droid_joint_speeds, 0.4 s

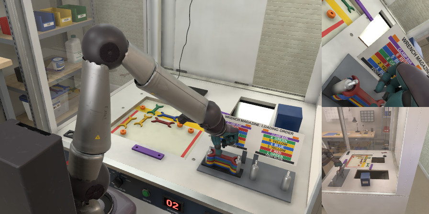R joints 30 13 -11 116 56 21 -89, 450 -257 87, 2 -21 -98, 100 -4 3, 11, tips 17 28 106, 17 65 107, 7 43 70, -10 41 61, -22 40 55. Torso joints 605. Base. Camera -337 -417 693, 78 40 -49, 46 -89 1

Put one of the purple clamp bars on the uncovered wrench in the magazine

[-0.63, -0.28, -0.04, 0.37, -0.69, -0.41, 1.06, 0.88, 0.000, 0.000, 0.000, 0.000, 0.000, 0.000, 0.000, 0.000, 0.003, 0.000, -0.001, 0.004, -0.002, 0.002, 0.001, 0.000, 0.000, 0.000, 0.000]
